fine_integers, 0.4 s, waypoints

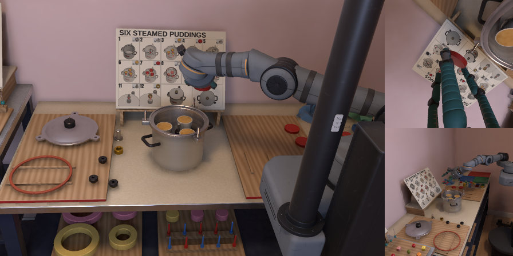R 655 267 259, 81 -22 -54, -52 14 -84, 70. Base. Camera -600 474 864, 83 -12 -54, -10 -99 7
65493,26699,25942,-14220,18557,-10113,7005,0,0,0

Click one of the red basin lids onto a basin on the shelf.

60874,31579,24500,-14223,18581,-10144,6669,-2,12,0
